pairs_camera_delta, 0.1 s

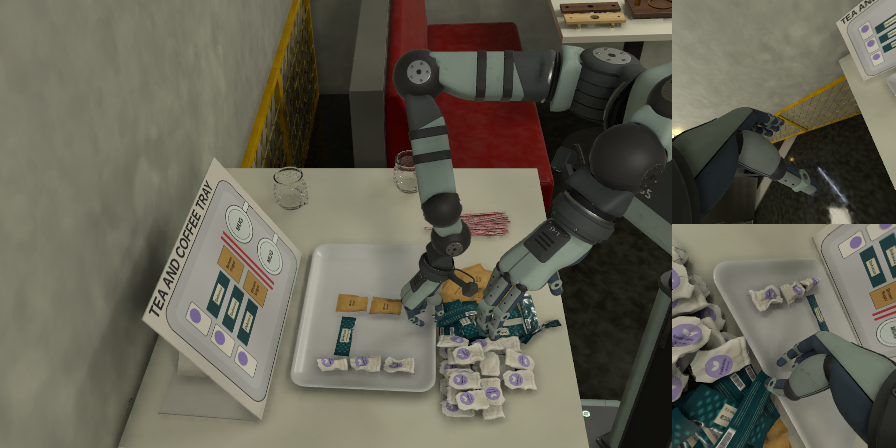R 179 183 1340, 37 66 65, -92 37 14, 12, tips 12 22 105, 13 56 106, 6 37 62, -8 34 56. L 210 91 791, 8 74 66, 91 -33 26, 81, tips 13 10 103, 18 -89 104, 3 -89 105, -11 -90 102. Base. Camera 1065, -7 -74 -66

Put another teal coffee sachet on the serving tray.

R: position x=+6 y=-4 z=+2 rotation rx=-0.6 ry=-3.5 rz=+1.0 grip=+1 thumb thumb_x=+0 thumb_y=-1 thumb_z=+0 index index_x=+0 index_y=+0 index_z=+0 middle middle_x=+0 middle_y=-1 middle_z=-1 ring ring_x=+0 ring_y=+0 ring_z=+0 | L: position x=+0 y=+0 z=+0 rotation rx=+0.1 ry=+0.0 rz=+0.0 | base forward=+0 left=+0 turn_left=+0.0
